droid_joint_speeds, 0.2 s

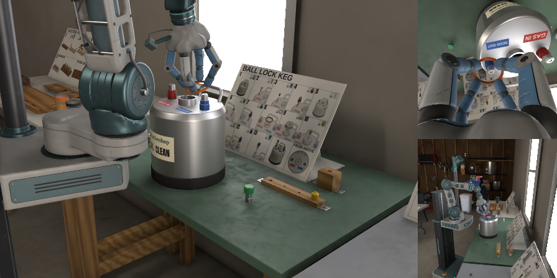R joints 65 -107 -19 127 7 56 -15, 373 34 299, 25 13 -96, 60 76 26, 41, tips 0 -29 156, 31 0 156, 0 32 156, -29 0 156. Torso joints 592. Base. Camera -64 -1020 554, 39 86 -34, 91 -41 1

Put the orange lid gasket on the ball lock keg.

[-0.67, 0.33, 0.74, -0.72, -0.31, 0.60, 0.11, 0.83, 0.000, 0.000, 0.000, 0.000, 0.000, 0.000, 0.000, 0.000, 0.000, 0.000, 0.000, 0.000, 0.000, 0.000, 0.000, 0.00]
